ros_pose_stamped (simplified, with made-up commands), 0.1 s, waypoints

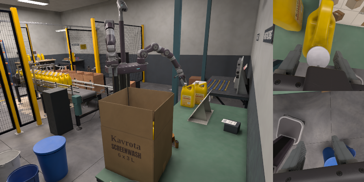R 336 -298 543, 13 -5 -99, 50 -86 11, 60. L 257 693 284, 39 17 -90, 39 -92 -1, 75. Base. Camera 1631 -835 806, -82 49 -29, 52 86 -3
right_pose: {position: {x: 0.3358, y: -0.2982, z: 0.5429}, orientation: {x: 0.962, y: 0.264, z: 0.055, w: 0.041}}
right_gripper: {position: 0.0605}
left_pose: {position: {x: 0.2566, y: 0.6930, z: 0.2843}, orientation: {x: -0.956, y: -0.193, z: -0.214, w: 0.047}}
left_gripper: {position: 0.0750}
base: {forward: 0.0000, left: 0.0000, turn_left: 0.000}

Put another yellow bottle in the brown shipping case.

right_pose: {position: {x: 0.3353, y: -0.2980, z: 0.5431}, orientation: {x: 0.962, y: 0.264, z: 0.055, w: 0.041}}
left_pose: {position: {x: 0.2564, y: 0.6931, z: 0.2844}, orientation: {x: -0.956, y: -0.194, z: -0.214, w: 0.047}}
base: {forward: -0.0004, left: 0.0006, turn_left: 0.000}
